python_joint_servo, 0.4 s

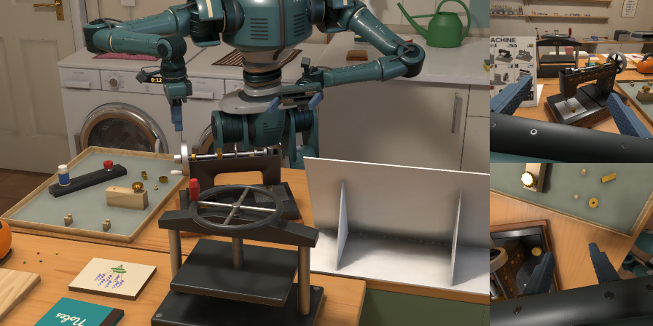R joints 66 83 -64 118 -91 93 -51, 363 -385 211, 0 0 -100, -100 8 0, 50. L joints 63 27 -103 125 -33 -62 -98, 413 -74 230, 76 -64 -6, -64 -74 -21, 110. Torso joints 500. Base. Camera 2088 -742 888, -87 27 -42, 31 95 -3
right.servo_j([1.150, 1.454, -1.109, 2.057, -1.595, 1.630, -0.897])
right.gripper.move(0.050)
left.servo_j([1.101, 0.478, -1.796, 2.182, -0.582, -1.079, -1.705])
left.gripper.move(0.110)
torso.move(0.500)
base.move(0.000, 0.000, 0.000)

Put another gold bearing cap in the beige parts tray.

right.servo_j([1.280, 1.179, -1.138, 1.859, -1.631, 1.759, -0.775])
right.gripper.move(0.047)
left.servo_j([1.102, 0.479, -1.795, 2.183, -0.581, -1.078, -1.705])
